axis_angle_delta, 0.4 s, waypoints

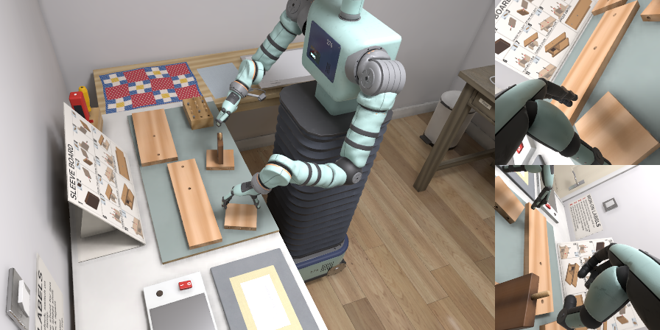R 426 10 1044, 43 -4 -90, 65 71 28, 17, tips 13 18 90, 14 60 91, 6 37 62. L 449 283 942, 0 0 -100, -92 40 0, 81, tips 13 11 103, 18 -89 104, 4 -89 106. Base. Camera 746 980 1867, -29 -65 -70, -93 36 5

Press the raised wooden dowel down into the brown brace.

right position: 0.1 -0.1 -0.4; rotation: 0.81 0.58 -0.07 14.7; gripper: 1.7; thumb: 0.0 0.0 0.0; index: 0.0 0.0 0.0; middle: 0.0 0.0 0.0
left position: 0.0 0.0 0.0; thumb: 0.0 0.0 0.0; index: 0.0 0.0 0.0; middle: 0.0 0.0 0.0
base: 0.0 0.0 0.0
